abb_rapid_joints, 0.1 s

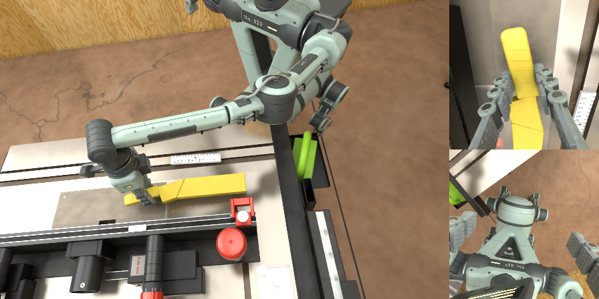R joints 154 9 -106 62 -31 115 -123, 407 -4 380, 0 0 -100, 0 -100 0, 116. L joints 108 11 -97 41 -76 100 -3, 710 113 84, 1 -1 -100, -54 -84 0, 29. Torso joints 226. Camera 728 490 723, -31 -42 -86, -66 74 -12
T_ROB_R: MoveAbsJ [153.9,9.2,-106.5,62.1,-30.7,115.2,-122.6], vmax, fine, tool0;
T_ROB_R: g_MoveTo 116.0;
T_ROB_L: MoveAbsJ [107.9,11.3,-96.7,40.8,-75.8,100.4,-2.5], vmax, fine, tool0;
T_ROB_L: g_MoveTo 28.6;
Set_torso [225.8];

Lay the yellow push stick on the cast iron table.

T_ROB_R: MoveAbsJ [153.9,9.2,-106.5,62.2,-30.7,115.1,-122.6], vmax, fine, tool0;
T_ROB_L: MoveAbsJ [107.6,11.4,-96.8,41.1,-75.9,100.3,-2.3], vmax, fine, tool0;
T_ROB_L: g_MoveTo 0.4;
